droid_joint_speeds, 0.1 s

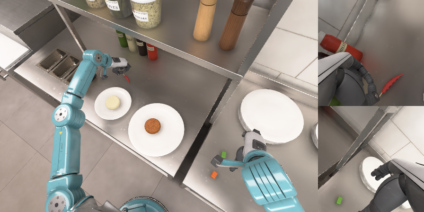R joints 123 30 -55 96 74 -115 56, 544 -159 258, 0 0 -100, 100 0 0, 96, tips 15 -12 123, 21 106 124, 4 106 125. L joints 112 47 -81 36 99 -67 -43, 707 494 52, 7 14 -99, -90 44 0, 0, tips 18 -40 106, 19 -55 107, 7 -44 65. Torso joints 154. Camera 325 -33 805, 36 28 -89, 54 -84 -5

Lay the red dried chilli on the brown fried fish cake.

[0.00, 0.00, 0.00, -0.01, 0.00, 0.01, -0.01, 0.00, 0.000, 0.000, 0.000, 0.000, 0.000, 0.000, 0.000, 0.000, 0.000, -0.13, -0.07, 0.03, -0.11, 0.02, 0.10, 0.19, 0.88, 0.000, 0.020, 0.006, -0.006, -0.009, 0.001, 0.000, 0.000, 0.000, 0.000]
